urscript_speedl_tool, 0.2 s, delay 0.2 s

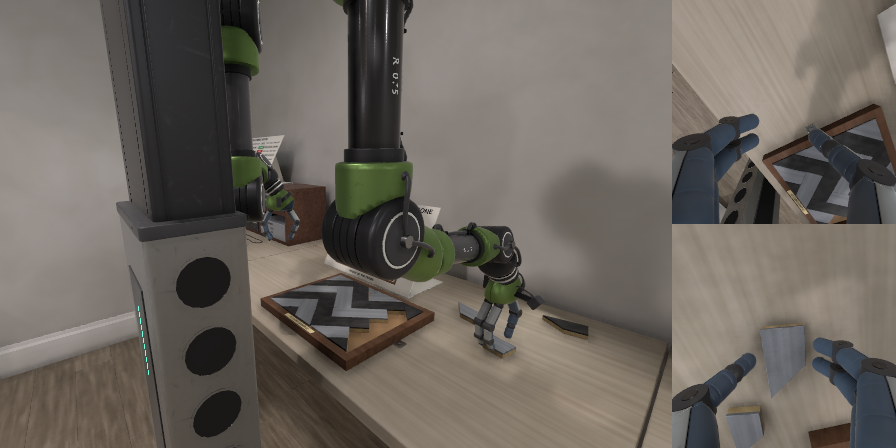R 360 403 642, -2 100 -2, -87 -3 -49, 60, tips 0 -39 145, 12 38 146, -12 38 147. L -190 265 1036, -3 100 -1, 100 3 7, 52, tips 0 35 145, 12 -34 146, -12 -34 146. Base. Camera 1235, 0 21 98, 100 1 0

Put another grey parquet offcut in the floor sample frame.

speedl(in_tool([0.001, -0.001, 0.002, 0.00, 0.00, 0.00]), a=5) # right
rq_move(135) # right
set_thumb([0.000, 0.000, 0.000]) # right
set_index([0.000, 0.000, 0.000]) # right
set_middle([0.000, 0.000, 0.000]) # right
speedl(in_tool([0.000, -0.001, 0.003, 0.00, 0.00, 0.00]), a=5) # left
rq_move(149) # left
set_thumb([0.000, 0.000, 0.000]) # left
set_index([0.000, 0.000, 0.000]) # left
set_middle([0.000, 0.000, 0.000]) # left
set_base([0.000, 0.000, 0.00])
